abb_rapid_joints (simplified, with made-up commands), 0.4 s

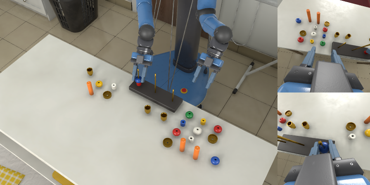R joints -44 20 78 -17 -55 24, 564 185 69, 64 30 -71, 42 -91 0, 34. L joints 46 -4 122 27 -82 -34, 453 459 149, 70 9 -71, 13 -99 0, 54. Torso joints 667. Camera 1276 889 1217, -44 -44 -78, -67 74 -4
T_ROB_R: MoveAbsJ [-44.4,19.8,77.7,-16.8,-55.3,23.8], v10, fine, tool0;
T_ROB_R: g_MoveTo 33.9;
T_ROB_L: MoveAbsJ [45.9,-3.5,122.3,26.5,-81.5,-33.5], v10, fine, tool0;
T_ROB_L: g_MoveTo 54.3;
Set_torso [666.8];

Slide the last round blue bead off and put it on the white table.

T_ROB_R: MoveAbsJ [-44.4,19.8,78.5,-16.7,-55.9,23.5], v10, fine, tool0;
T_ROB_R: g_MoveTo 30.9;
